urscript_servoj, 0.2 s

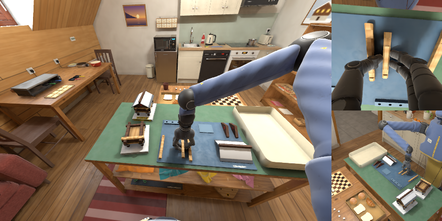R joints 106 27 -117 132 -68 -2 104, 528 -106 851, 1 -1 -100, 4 100 -1, 15, tips 0 -21 178, 15 17 178, -15 17 179. Torso joints 651. Base. Camera 140 -30 1479, 76 5 -65, 4 -100 -2
servoj([1.8530, 0.4771, -2.0422, 2.3086, -1.1873, -0.0366, 1.8077])
rq_move(229)
set_thumb([0.000, -0.021, 0.178])
set_index([0.015, 0.017, 0.178])
set_middle([-0.015, 0.017, 0.179])
set_torso([0.651])
set_base([0.000, 0.000, 0.0000])

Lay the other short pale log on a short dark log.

servoj([1.8487, 0.4794, -2.0429, 2.3083, -1.1822, -0.0417, 1.8048])
rq_move(255)
set_thumb([0.000, -0.013, 0.175])
set_index([0.015, 0.012, 0.176])
set_middle([-0.015, 0.013, 0.177])
set_base([0.000, 0.000, -0.0001])
